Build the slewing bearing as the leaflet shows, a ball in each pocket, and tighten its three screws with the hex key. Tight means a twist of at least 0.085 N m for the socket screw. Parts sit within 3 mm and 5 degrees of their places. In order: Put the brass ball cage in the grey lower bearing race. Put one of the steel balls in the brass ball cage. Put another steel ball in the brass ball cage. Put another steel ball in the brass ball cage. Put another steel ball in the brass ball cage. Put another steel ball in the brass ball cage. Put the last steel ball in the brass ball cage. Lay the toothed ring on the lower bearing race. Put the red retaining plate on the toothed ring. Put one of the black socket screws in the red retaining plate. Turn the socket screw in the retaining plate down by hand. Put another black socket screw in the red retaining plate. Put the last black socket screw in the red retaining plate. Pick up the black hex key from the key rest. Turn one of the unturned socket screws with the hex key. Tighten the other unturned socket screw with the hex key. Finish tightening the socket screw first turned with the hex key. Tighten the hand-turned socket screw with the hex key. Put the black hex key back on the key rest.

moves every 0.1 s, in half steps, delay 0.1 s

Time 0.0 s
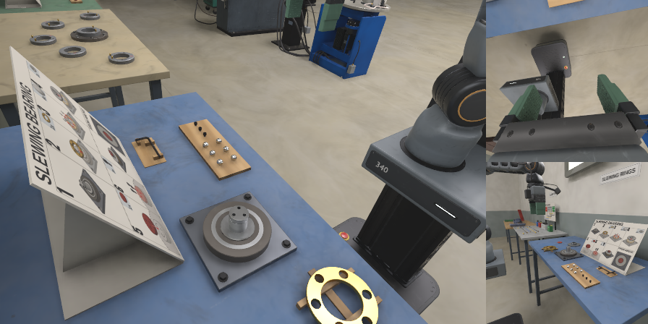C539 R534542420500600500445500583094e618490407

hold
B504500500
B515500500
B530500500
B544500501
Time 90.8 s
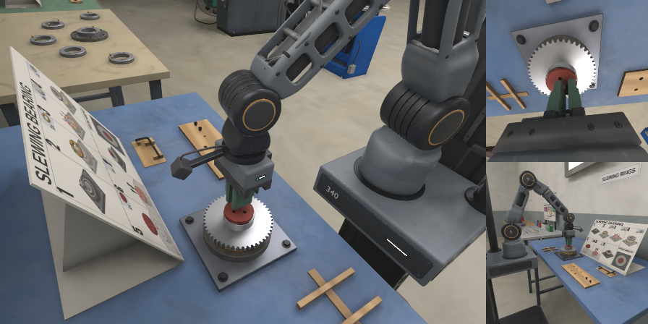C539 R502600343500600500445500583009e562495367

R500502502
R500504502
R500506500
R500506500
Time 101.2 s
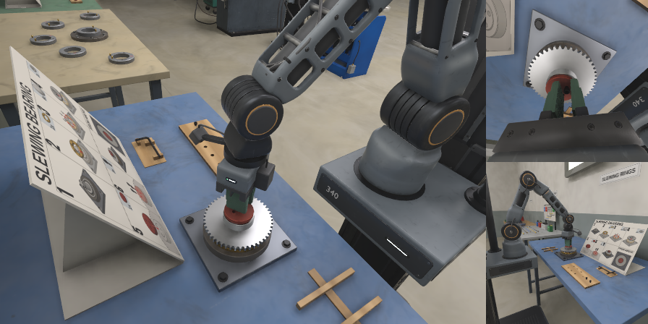C539 R503602343499600500536500593016e561495367

R498500500500436500500
R500500498500436500500
R500498500500436500500
R500498500500436500500
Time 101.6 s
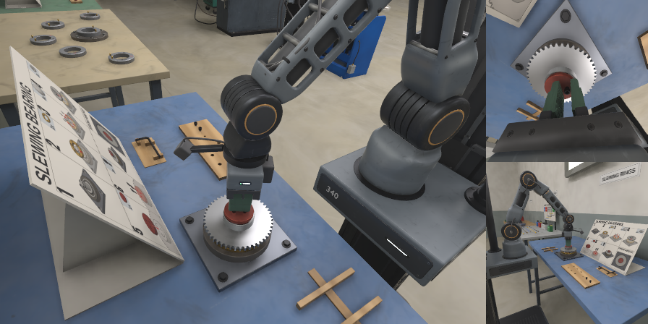C539 R503602343499600500490500600016e561495367

R500500500500438500500
R500500500502436500500
R500500500502436500500
R500500500500436500500
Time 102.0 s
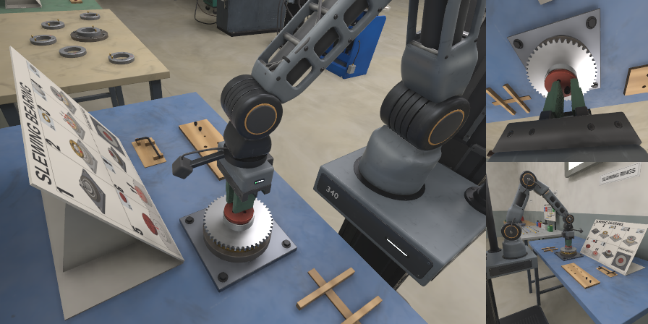C539 R503602343500600500447500585016e561495367

R500500500500446500500
R500500502500470500500
hold
hold
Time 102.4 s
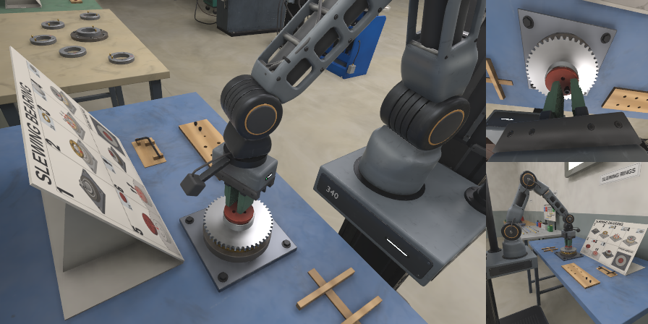C539 R503602343500600500420500560016e561495367

hold
hold
hold
R500500498
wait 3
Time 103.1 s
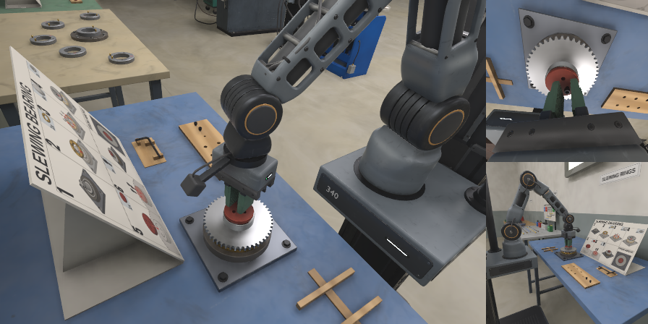C539 R503602343500600500420500560016e561495367

R500500500500500500497
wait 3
R500500500500500500497
R500500500500500500497
hold
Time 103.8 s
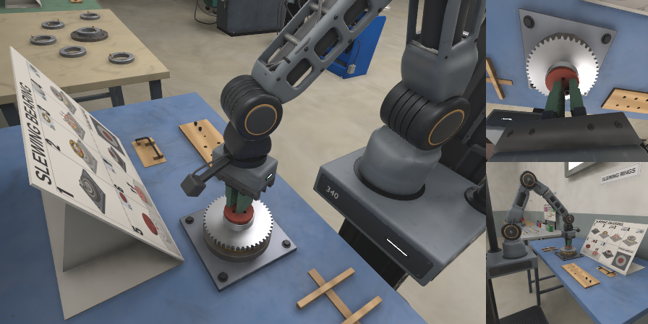C539 R503602343500600500420500560010e561495367

R500500500500500500497
hold
hold
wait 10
R500500500500512500500
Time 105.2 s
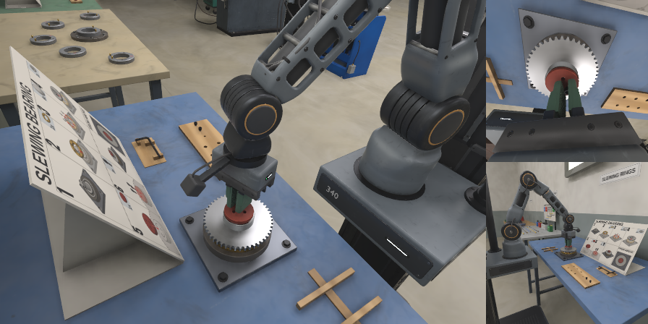C539 R503602343500600500420500560009e561495367

R500500500500542500500
R500500500500570500500
R500500500500582500500
R500500500500582500500
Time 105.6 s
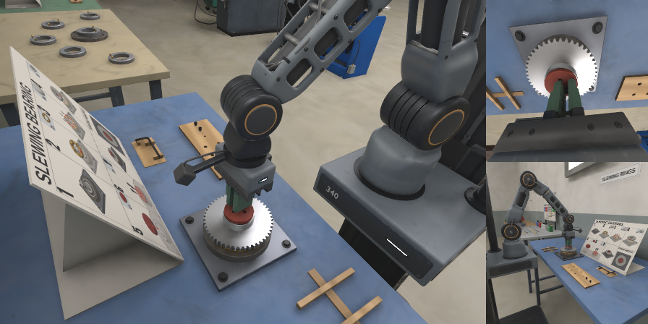C539 R503602343500600500446500584009e561495367

R500500500500582500500
R500500500500582500500
R500500500500582500500
R500500500500582500500
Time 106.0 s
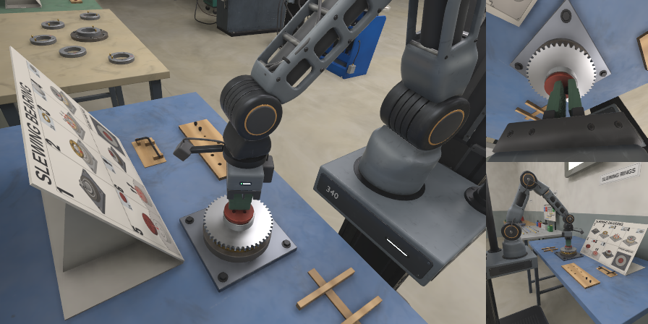C539 R503602343500600500502500600009e561495367

R500500500500582500500
R500500500500582500500
R500500500500582500500
R500500500500584500500
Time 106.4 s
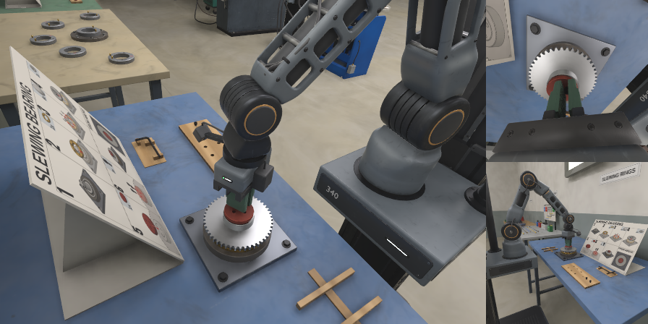C539 R503602343500600501558500582009e561495367

R500500500500584500500
R500500500500582500500
R500500500500582500500
R500500500500582500500
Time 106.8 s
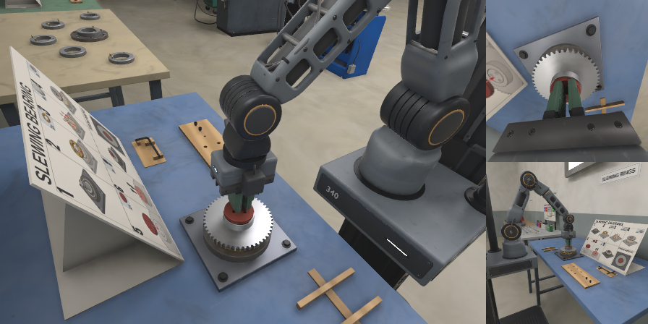C539 R503602343500600500594500535009e561495367

R500500500500582500500
R500500500500582500500
R500500500500582500500
R500500500500582500500
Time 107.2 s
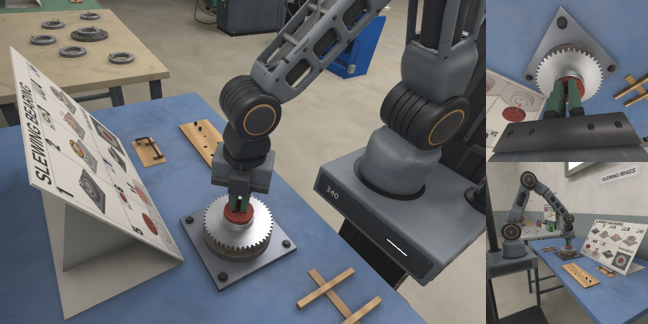C539 R503602343500600500597500476009e561495367

R500500500500570500500
R500500500500540500500
hold
hold
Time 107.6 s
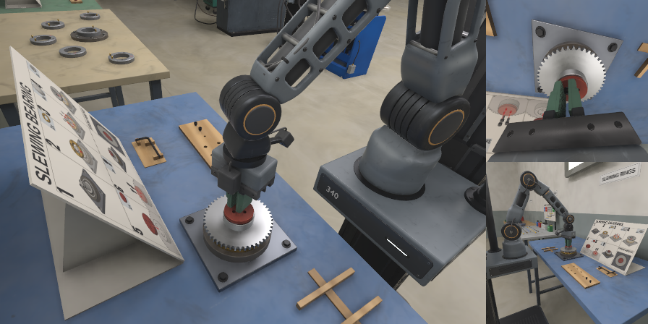C539 R503602343501600500580500440009e561495367

R500500500500500500507
hold
hold
hold
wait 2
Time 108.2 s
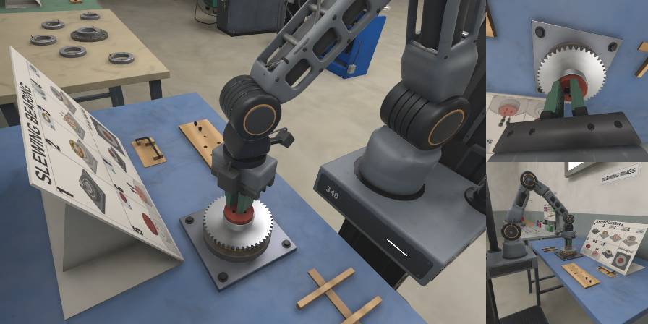C539 R503602343501600500580500440016e561495367

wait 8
R500500500500490500500
R500500500500466500500
R500500500500446500500
R500500500500438500500
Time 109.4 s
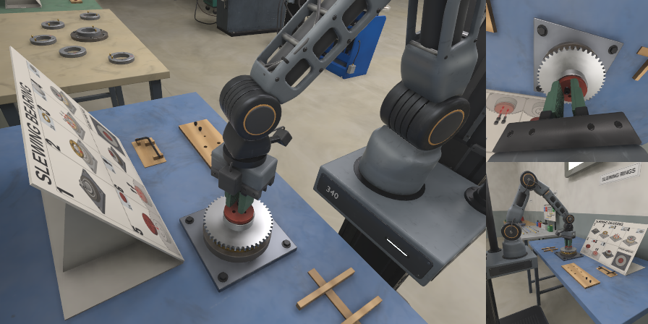C539 R503602343501600500586500448016e561495367

R500500500500436500500
R500500500500436500500
R500500500500436500500
R498500500500436500500
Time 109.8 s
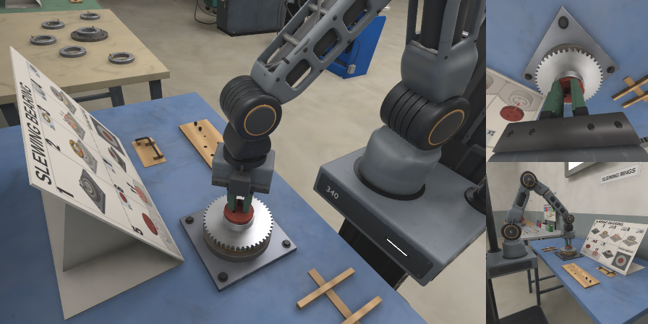C539 R503602343500600500600500492016e561495367

R498500500500436500500
R500500500500436500500
R500500500500436500500
R500500500500436500500
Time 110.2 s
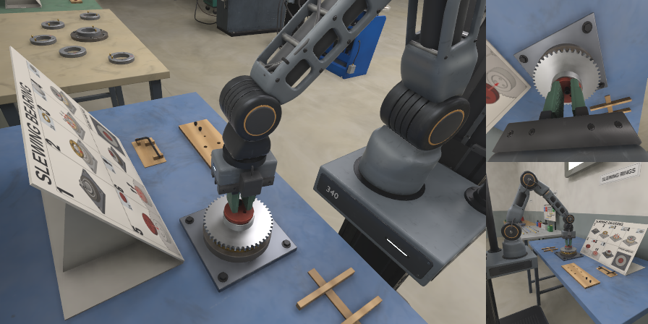C539 R503602343500600501593500538016e561495367

R500500500500436500500
R502500500500438500500
R500498500500438500500
R500500498500436500500
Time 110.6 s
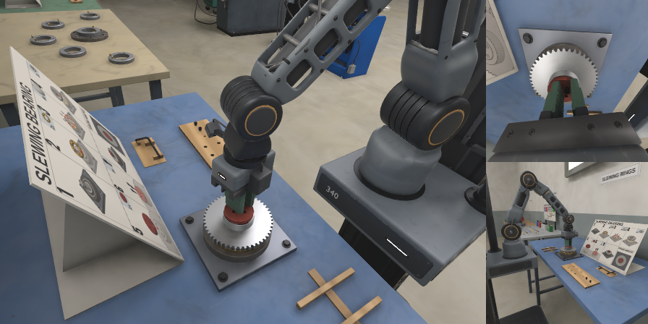C539 R503602343500600500566500575016e561495367

R500500500500436500500
R500500500500436500500
R500500500500436500500
R500500500500436500500
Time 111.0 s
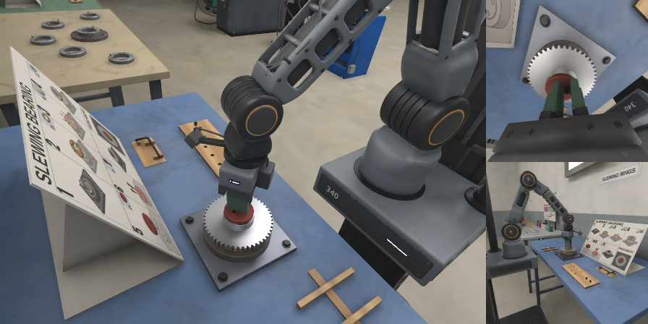C539 R503602343499600500525500597016e561495367

R500500500500436500500
R500500500500436500500
R500500500500436500500
R500500500500436500500
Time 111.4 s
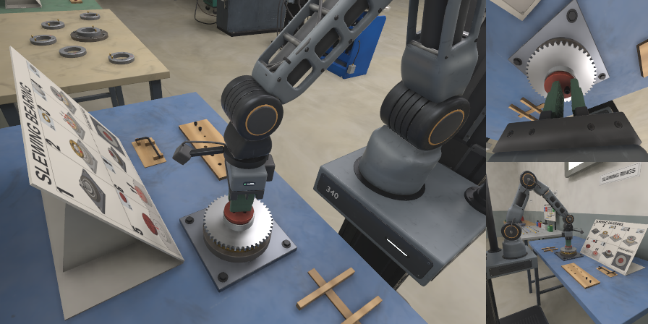C539 R503602343499600500479500598016e561495367

R500500500502436500500
R500500500502436500500
R500500500500438500500
R500500500500446500500
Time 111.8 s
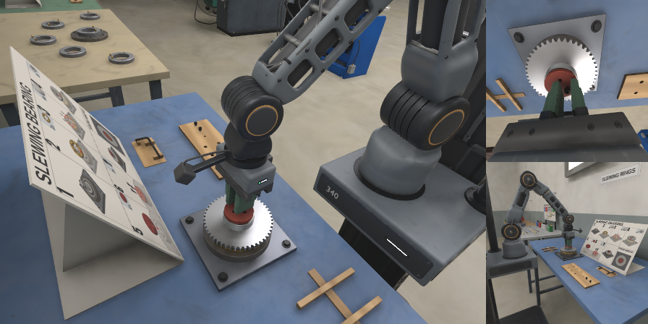C539 R503602343499600500437499578016e561495367

R500498500500470500500
hold
hold
hold
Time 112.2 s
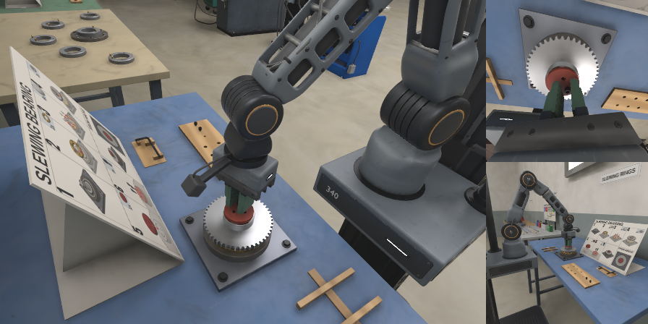C539 R503602343499600500420499560016e561495367

hold
hold
hold
R498500500500500500497
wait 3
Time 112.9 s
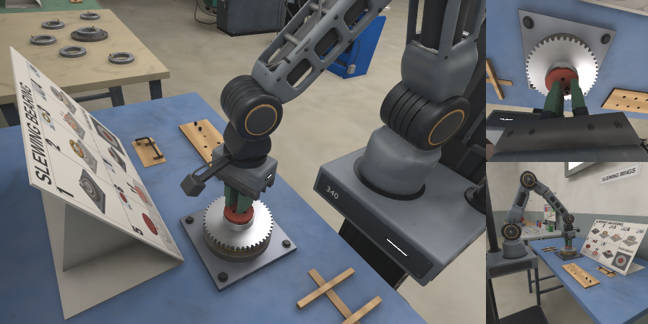C539 R503602343499600500420499560015e561495367

R500500502500500500497
hold
R500500502500500500497
hold
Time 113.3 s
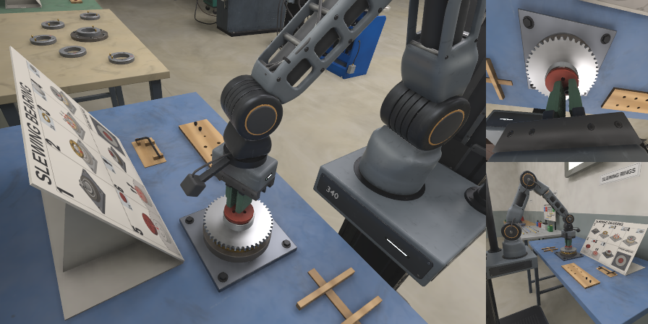C539 R503602343499600500420499560009e561495367

R500500500
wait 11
R500500500500512500500
R500500500500542500500
R500500500500570500500
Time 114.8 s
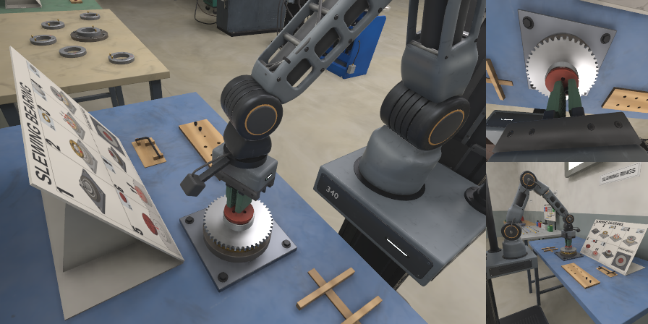C539 R503602343499600500422499563009e561495367

R500500502500582500500
R500500502500582500500
R500500502500582500500
R500500500500582500500
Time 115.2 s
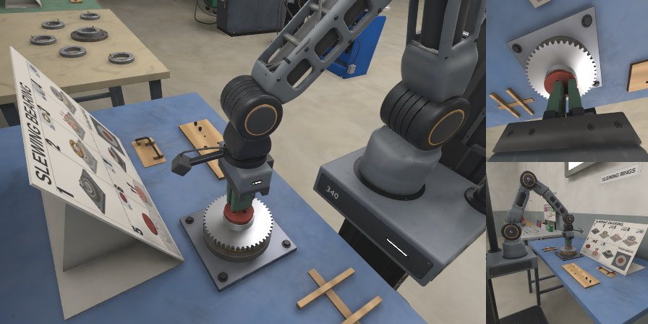C539 R503602343499600500465499594009e561495367

R500500500500582500500
R500500500500582500500
R500500500500582500500
R500500500500582500500
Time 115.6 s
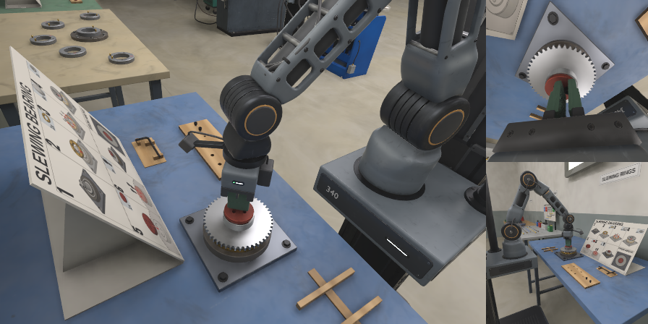C539 R503602343500600501524499597009e561495367

R500500500500584500500
R500500500500584500500
R500500500500582500500
R500500500500582500500
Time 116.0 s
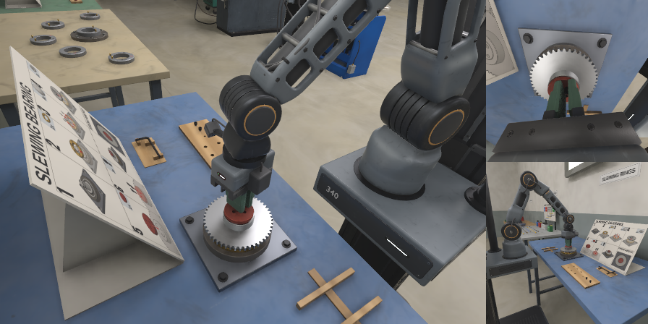C539 R503602343500600501575499566009e561496367

R500500500500582500500
R500500500500582500500
R500500500500582500500
R500500500500582500500
